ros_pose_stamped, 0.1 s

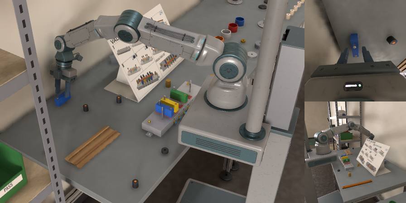R 752 84 47, 4 25 -97, -99 16 0, 42. Base. Camera -196 1277 1148, 32 -72 -62, -92 -40 0
pose: {position: {x: 0.7518, y: 0.0845, z: 0.0474}, orientation: {x: -0.642, y: 0.755, z: 0.085, w: 0.098}}
gripper: {position: 0.0423}
base: {forward: 0.0000, left: 0.0000, turn_left: 0.000}

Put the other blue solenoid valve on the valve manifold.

pose: {position: {x: 0.7519, y: 0.0846, z: 0.0363}, orientation: {x: -0.642, y: 0.755, z: 0.085, w: 0.099}}
